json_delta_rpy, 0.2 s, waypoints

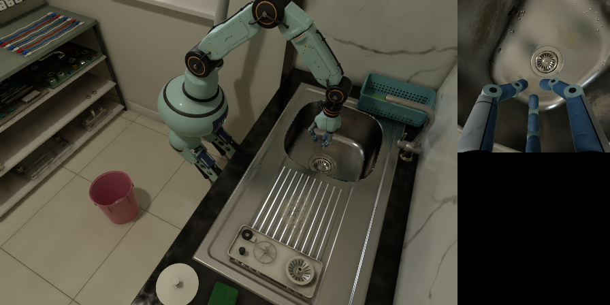R 498 -7 818, -1 0 -100, 99 15 -1, 24, tips 0 -20 147, 18 10 147, -17 10 147. Base. Camera 559 -893 1714, -31 56 -77, 88 47 -1

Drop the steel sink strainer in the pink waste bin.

{"arm": {"position": {"x": 19.3, "y": 11.7, "z": -51.0}, "rotation": {"roll": 0.3, "pitch": -0.5, "yaw": 0.3}, "grip": 0.16, "thumb": {"thumb_x": 0.0, "thumb_y": -0.2, "thumb_z": 0.2}, "index": {"index_x": 0.0, "index_y": 0.0, "index_z": 0.2}, "middle": {"middle_x": -0.3, "middle_y": 0.1, "middle_z": 0.1}}, "base": {"forward": -0.1, "left": -0.2, "turn_left": -0.1}}
